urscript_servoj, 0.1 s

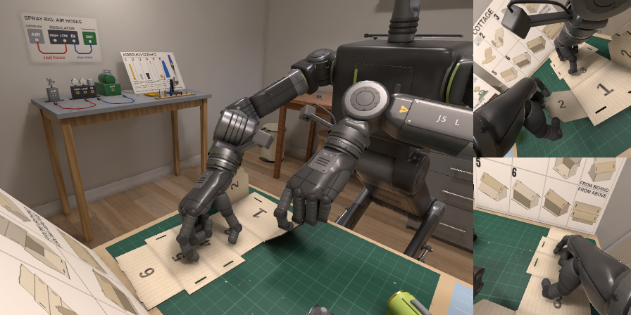R joints 71 13 -63 74 40 -62 64, 647 33 10, 0 39 -92, 100 -2 -1, 40, tips 15 9 116, 15 85 116, 6 44 74, -10 40 66, -21 39 59. L joints 84 38 -79 114 46 -85 73, 518 111 54, 0 0 -100, -100 2 0, 32, tips 15 -15 109, 16 -80 109, 6 -44 66, -10 -42 59, -22 -41 53. Torso joints 204. Base. Camera 864 348 339, -59 -72 -38, -78 62 3
servoj([1.2315, 0.2274, -1.0928, 1.2924, 0.6899, -1.0855, 1.1141]) # right
rq_move(148) # right
set_thumb([0.015, 0.009, 0.116]) # right
set_index([0.015, 0.085, 0.116]) # right
set_middle([0.006, 0.044, 0.074]) # right
set_ring([-0.010, 0.040, 0.066]) # right
set_little([-0.021, 0.039, 0.059]) # right
servoj([1.4711, 0.6693, -1.3844, 1.9892, 0.8006, -1.4889, 1.2686]) # left
rq_move(170) # left
set_thumb([0.015, -0.015, 0.109]) # left
set_index([0.016, -0.080, 0.109]) # left
set_middle([0.006, -0.044, 0.066]) # left
set_ring([-0.010, -0.042, 0.059]) # left
set_little([-0.022, -0.041, 0.053]) # left
set_torso([0.204])
set_base([0.000, 0.000, 0.0000])

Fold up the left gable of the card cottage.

servoj([1.2226, 0.2275, -1.0991, 1.2939, 0.6743, -1.0773, 1.1212]) # right
rq_move(150) # right
set_thumb([0.013, 0.009, 0.116]) # right
set_index([0.015, 0.085, 0.117]) # right
set_middle([0.006, 0.044, 0.073]) # right
set_ring([-0.010, 0.041, 0.065]) # right
servoj([1.4581, 0.7078, -1.3635, 2.0292, 0.8105, -1.4807, 1.2951]) # left
rq_move(169) # left
set_thumb([0.015, -0.014, 0.110]) # left
set_index([0.016, -0.081, 0.110]) # left
set_middle([0.006, -0.044, 0.067]) # left
set_ring([-0.010, -0.041, 0.060]) # left
set_little([-0.021, -0.040, 0.054]) # left
set_base([0.000, 0.000, 0.0001])
